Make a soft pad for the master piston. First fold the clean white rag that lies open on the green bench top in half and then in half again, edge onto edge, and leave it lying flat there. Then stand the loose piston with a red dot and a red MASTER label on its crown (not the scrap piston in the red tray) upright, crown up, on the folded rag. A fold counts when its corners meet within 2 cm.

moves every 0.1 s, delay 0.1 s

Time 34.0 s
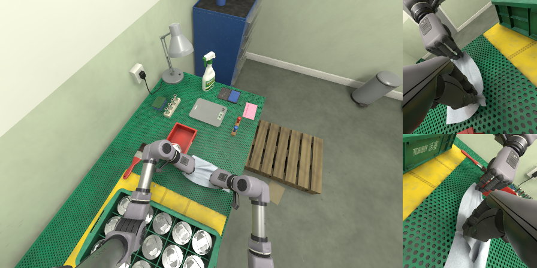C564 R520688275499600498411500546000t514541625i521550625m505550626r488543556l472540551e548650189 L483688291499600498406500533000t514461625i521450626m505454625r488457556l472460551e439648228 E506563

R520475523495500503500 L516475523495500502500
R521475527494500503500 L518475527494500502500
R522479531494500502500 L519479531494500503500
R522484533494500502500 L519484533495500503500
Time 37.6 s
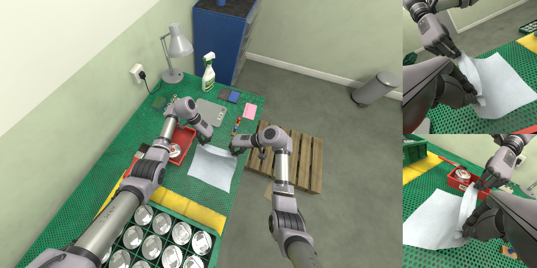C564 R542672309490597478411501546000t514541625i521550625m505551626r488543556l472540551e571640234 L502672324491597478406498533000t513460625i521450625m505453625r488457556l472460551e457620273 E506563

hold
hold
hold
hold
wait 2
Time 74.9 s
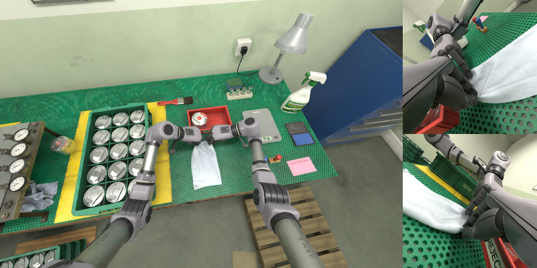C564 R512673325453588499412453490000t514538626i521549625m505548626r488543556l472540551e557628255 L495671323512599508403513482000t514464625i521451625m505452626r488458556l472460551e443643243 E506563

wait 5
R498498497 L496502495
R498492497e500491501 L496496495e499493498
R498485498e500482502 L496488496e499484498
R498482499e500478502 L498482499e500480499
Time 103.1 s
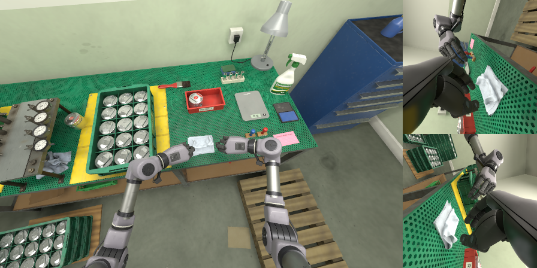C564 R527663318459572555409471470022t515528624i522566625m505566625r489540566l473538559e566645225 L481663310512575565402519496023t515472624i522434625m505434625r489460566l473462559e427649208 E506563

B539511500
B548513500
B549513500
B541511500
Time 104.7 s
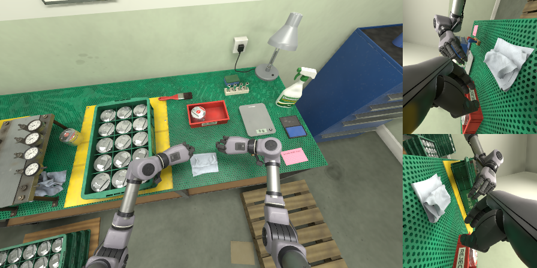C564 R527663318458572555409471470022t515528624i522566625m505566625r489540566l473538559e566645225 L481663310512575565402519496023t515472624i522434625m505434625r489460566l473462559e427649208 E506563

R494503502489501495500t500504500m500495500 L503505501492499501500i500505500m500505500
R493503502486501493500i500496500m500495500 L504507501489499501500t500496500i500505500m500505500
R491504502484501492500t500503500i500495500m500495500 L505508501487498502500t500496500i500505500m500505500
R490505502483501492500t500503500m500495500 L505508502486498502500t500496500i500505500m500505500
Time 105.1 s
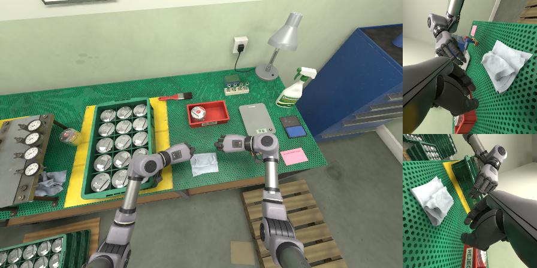C564 R525665318465582545407473475015t515531624i522562625m505561625r489540566l473538559e563643229 L482665310510582557402518493014t515468624i522439625m505439625r489460566l473462559e429649212 E506563

R490505502482502492500t500503500i500495500m500495500 L505508501486498502500t500496500i500505500m500505500
R490505503482502491500t500503500i500495500m500495500 L505508501485499502500t500496500i499505500m500505500
R491505503482501491500t500503500i500495500m500495500 L505508501485499501500t500496500i499505500m500505500
R491505503482501492500t500503500i500495500m500495500 L505508502486498501500t500496500i500505500m500505500
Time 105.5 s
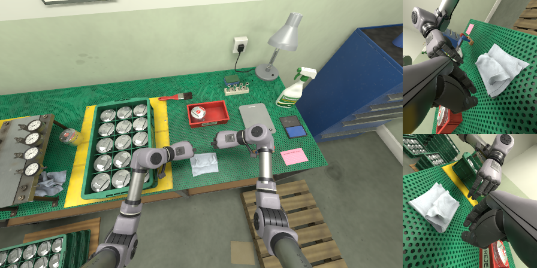C564 R521667318476594523404480483006t515535624i521557625m505555625r489540566l473538559e558640238 L484669309506592539402513487004t515464624i521445626m505445625r489460566l473462559e433649219 E506563

R490505503482502492500t500504500i500496500 L505509501486498502500t500496500
R490506503482502492500i500497500 L505511501486498502500t500496500
R490507503482501491500t500504501 L505519501490499501500t501491497i500506498m500504498r500500499
R491508503483501492500t500504501 L504526501494500501500t503478491i499512495m500510494r500500497l500500498
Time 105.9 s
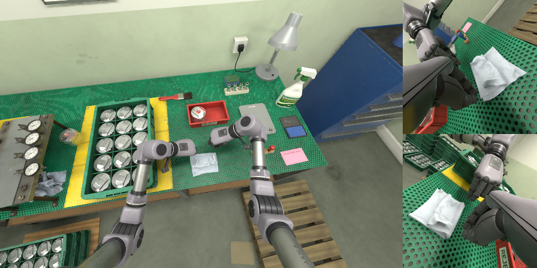C564 R517670318488599497401488490000t515539624i521552626m505550625r489540566l473538559e554634248 L486673309504598520402507482000t515460625i521448626m505449625r489460566l473462559e437648226 E506563

R493514501488501495500t500502500 L502523499t503477489i499513494m500511493
R496521500493500497500t501508497i500495498m500496498r500500499l500500499 L501515500t502484494i499510496m500507497r500500497l500500497
R499519499497500499500t501509496r500500497l500500497 L500508500t502484494i499511496m500507497r500500497
R500513500t500504498i500497499m500498499 L500504500t504472486i498519492m500513493l500500498
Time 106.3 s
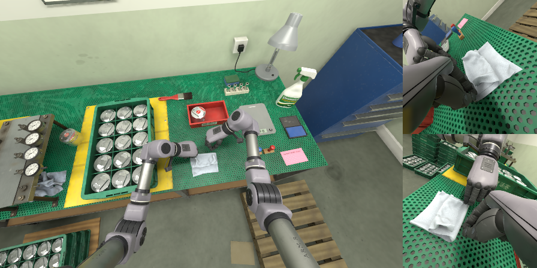C564 R515676318496598479400494492000t515541625i521552626m505550625r489540566l473537559e551627256 L487682309503599514402505482000t515456623i521449626m505452624r489460563l473462557e439648227 E506563

R500507500r500500497 L500502500t506465479i498523489m500516489r500500497l500500498
Rr500500497l500501498 Lm500516490r500500497l500500498
Rr500501498 Ll500499498
Lt506466480r500499497l500499498
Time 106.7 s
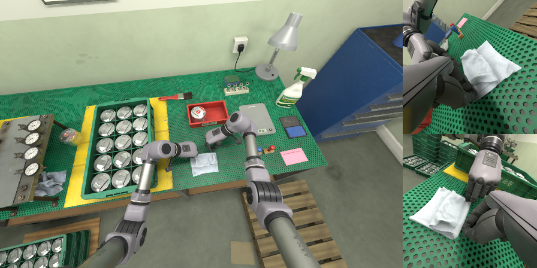C564 R515680318496598478400495492000t515541624i521551626m505549625r489540562l473538556e552627257 L488683309503599515402506482000t514455623i521450626m505454623r489460560l473462555e439648227 E506563

R500500499r500501499 Ll500499498
R501499496 Ll500499498
R501499491 Li498523489m500515490r500499499
R502500487 Ll500499499
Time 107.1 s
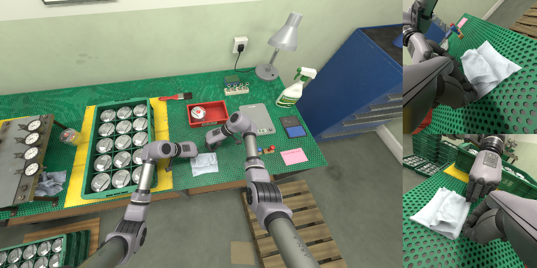C564 R515679317496598478400494492000t515541624i521551626m505549625r488541560l473538555e552627256 L488683309503599515402506482000t514455623i521450626m505455623r488459557l473461552e439648227 E506563

R502501484 Lr500498499
R502502481501500500500i500496499m500497500
R502503478502500500500t502517494i499488496m500491496r500500501
R502504476503500501500t504531485i498481492m500485491r500500499l500500499
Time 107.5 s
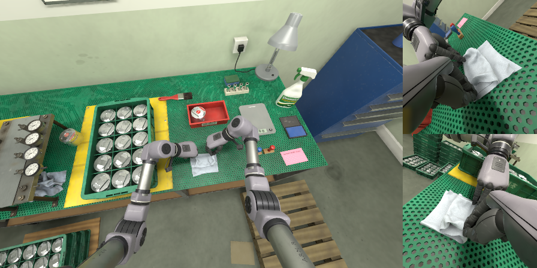C564 R516680311496598479400495492000t515541624i521551626m505549625r488541560l473538555e551633249 L488683309503599515402506482000t514456623i521450625m505455623r488457556l472460551e439648227 E506563

R501504476504500501500t506537479i498478489m500482488r500501498l500501498
R501503475504500501500
R501502474504500501500i498479489r500501497l500501498
R503502474504500501500m500485490l500501498
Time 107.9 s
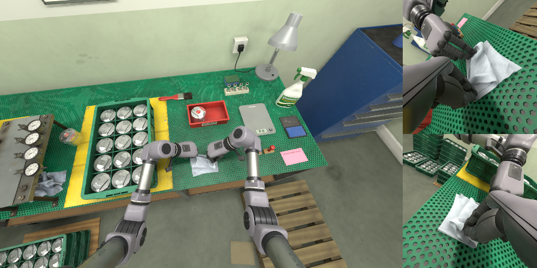C564 R516681301495599485400494492000t514544623i521550625m505545623r488542559l472539553e550641236 L488683309503599514402506482000t514456623i521450625m505455623r488457556l472460551e439648227 E506563

R503502474504500500500r500501498
R503501474504500500500
R502501475505499501500l500500499
R503502475506499501500
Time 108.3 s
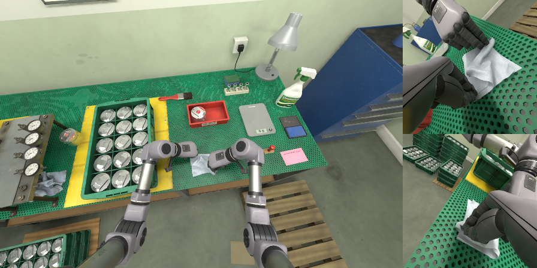C564 R517681290495599491400494492000t514544623i521550625m505545623r488543556l472540552e550646223 L488683309503599514402506482000t514456623i521450625m505455623r488457556l472460551e439648227 E506563

R504501477506500501500
R505496480505500501500
R507491485505500501500
R510481490508500502500
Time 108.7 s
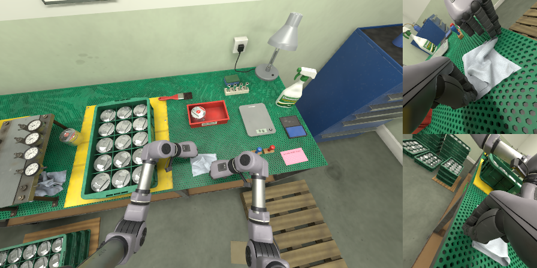C564 R519681281493600500401493491000t514544623i521550625m505545623r488543556l472540551e551649211 L488683309503599514402506482000t514456623i521450625m505455623r488457556l472460551e439648227 E506563

R514473494511500502500
R514475498511500502500
R511482500508500501500t502510497i499494498m500500499
R505491500504500501500t501508497i500496498m500501499 L499501500
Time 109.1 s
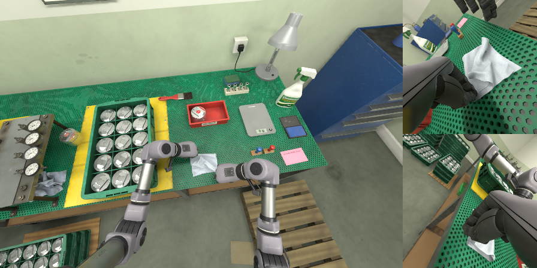C564 R524672279491599514401492490000t514544623i521550625m505545623r488543556l472540551e558650204 L488683309503599515402506482000t514456623i521450625m505455623r488457556l472460551e439648227 E506563

Rt501505498i500497499m500502500r500501498l500501499
Rl500501498
Rr500501498
Rt500502499i500500499m500502501l500500499
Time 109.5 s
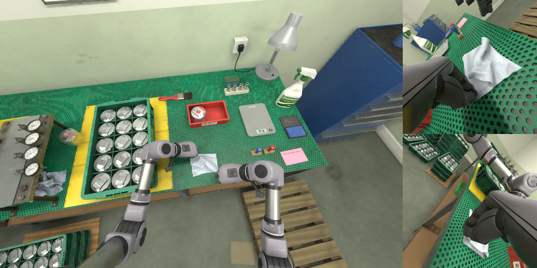C564 R525670279490598518401491490000t515542624i521550626m505548624r488544555l472541549e560650203 L487683309503599515402506482000t514456623i521450625m505455623r488457556l472460551e439648227 E506563

R499500504500499502500r500499502l500499502 L500499500499500500500
R498501509501498505500r500498504l500498504 L500495502498500499500
R497502516502498508500r500498505l500498504 L502491505496499499500
R496502521503497512500t500503498i500501500l500499503 L504488507495499499500t506465480
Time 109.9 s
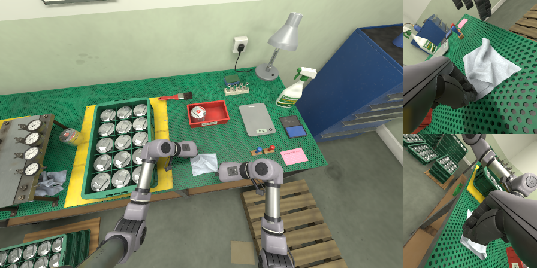C564 R525670281485597518402487488000t514540624i521549625m505549625r488542557l472539552e561650205 L487682310504599513402506482000t514456623i521450625m505455623r488457556l472460551e439648228 E506563

R495502525503496515500l500500502 L507488507494500499500
R494502528504496516500i500502500m500499500r500500501 L509490508493501499500
R493503530504496517500i500502500l500500501 L510492509493500499500
R492505529504496517500 L511492509493500499500
